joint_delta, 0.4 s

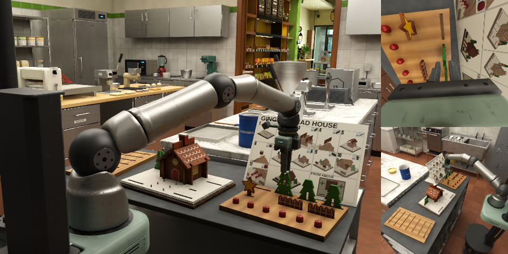R joints 25 65 9 43 -9 72 -101, 704 -262 118, 0 0 -100, 99 -12 0, 20. Torso joints 581. Base. Camera -562 -598 525, 85 49 -20, 50 -87 1

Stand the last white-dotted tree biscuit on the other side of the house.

R500523499512498464502500 B500500500
